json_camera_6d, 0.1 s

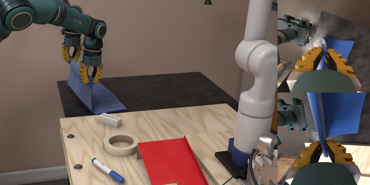R -184 -47 1490, -13 94 33, 91 -2 42, 5. L -295 -146 1726, -12 94 33, 90 -3 42, 3. Camera 629, 3 -93 -37
{"right": {"position": [-0.184, -0.047, 1.490], "rotation": [-0.404, -0.351, 0.845, 0.906, -0.024, 0.423], "gripper": 0.005}, "left": {"position": [-0.295, -0.146, 1.726], "rotation": [-0.407, -0.349, 0.844, 0.905, -0.029, 0.425], "gripper": 0.003}}

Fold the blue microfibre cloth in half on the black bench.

{"right": {"position": [-0.176, -0.042, 1.497], "rotation": [-0.404, -0.348, 0.846, 0.901, 0.006, 0.433], "gripper": 0.006}, "left": {"position": [-0.287, -0.141, 1.733], "rotation": [-0.407, -0.349, 0.844, 0.902, -0.010, 0.431], "gripper": 0.003}}
